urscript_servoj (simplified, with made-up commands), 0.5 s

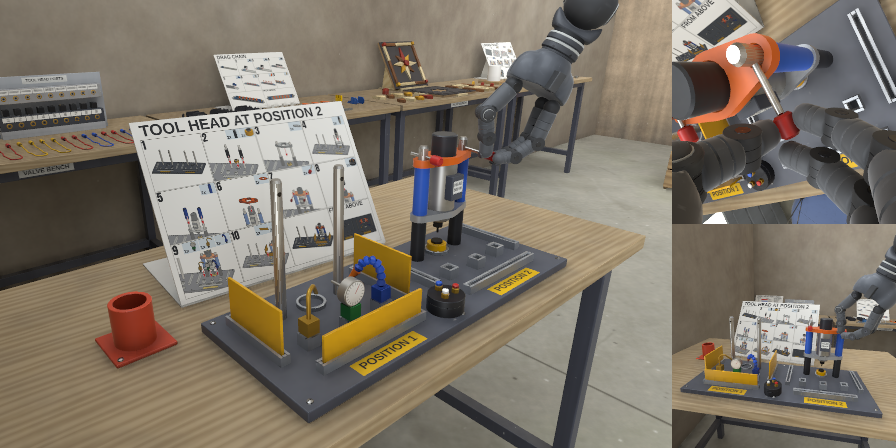R joints 116 64 -124 104 -50 17 -113, 790 -390 1009, 23 41 -88, -33 -82 -47, 2, tips 0 -14 176, 15 15 178, -15 7 175. Torso joints 712. Base. Camera 180 291 1213, 80 -48 -36, -51 -86 0
servoj([2.0234, 1.1164, -2.1657, 1.8224, -0.8693, 0.3052, -1.9756])
rq_move(251)
set_thumb([0.000, -0.014, 0.176])
set_index([0.015, 0.015, 0.178])
set_middle([-0.015, 0.007, 0.175])
set_torso([0.712])
set_base([0.000, 0.000, 0.0000])

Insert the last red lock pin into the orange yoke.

servoj([2.0225, 1.0464, -2.1635, 1.7470, -0.9366, 0.3882, -1.9452])
rq_move(255)
set_thumb([0.000, -0.007, 0.172])
set_index([0.015, 0.004, 0.174])
set_base([0.000, 0.000, 0.0003])
